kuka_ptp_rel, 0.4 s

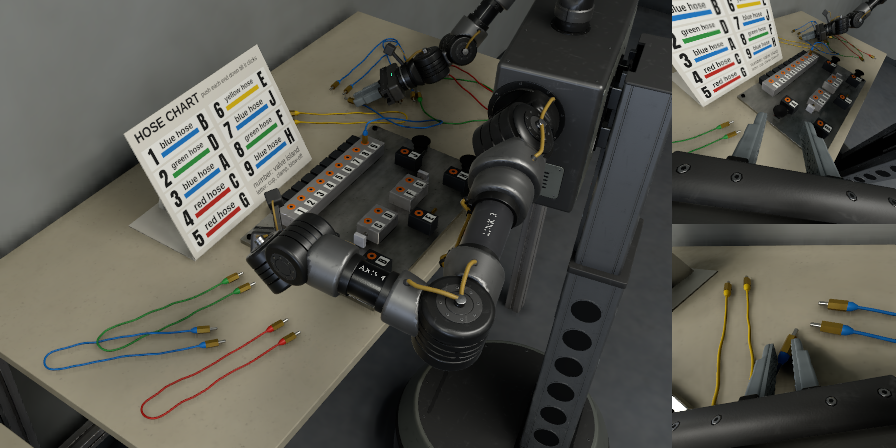R joints 68 59 -123 104 25 -24 -103, 574 -321 18, 79 34 -50, 39 -92 0, 18. L joints 129 101 -122 111 -58 44 -132, 385 436 250, 30 -81 -50, -94 -34 0, 40. Torso joints 789. Base. Camera -110 1389 1232, 30 -68 -67, -91 -41 1

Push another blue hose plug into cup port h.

R: PTP_REL {A1 0.01, A2 -0.48, A3 0.21, A4 -1.22, A5 -0.43, A6 0.62, A7 0.68}
R: GRIP(18.4)
